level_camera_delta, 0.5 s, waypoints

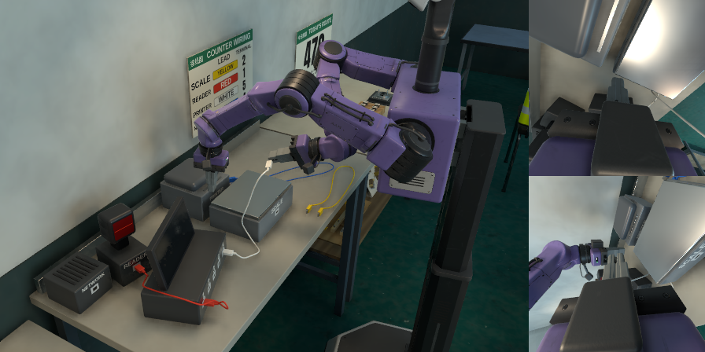R 35 742 1331, -88 35 31, 43 88 22, 3. L -151 841 1319, -2 100 5, 97 3 -23, 0. Base. Camera 992, 1 52 85, 100 -1 0

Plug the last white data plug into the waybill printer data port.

R497494494500502502497 L487492531494531498500 B500500500
